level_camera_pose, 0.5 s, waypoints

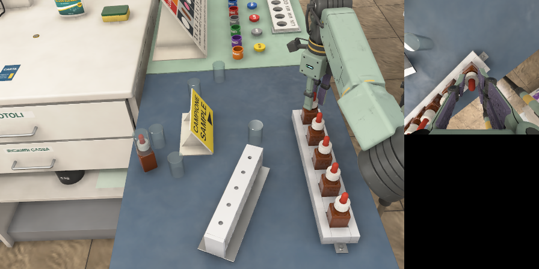R 228 620 712, -1 100 -1, 71 1 71, 25. Base. Camera 715, -6 71 70, 100 8 0
R557655428499600499571501571025 B500500500

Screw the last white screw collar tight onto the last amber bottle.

R557655428500600500592500539017
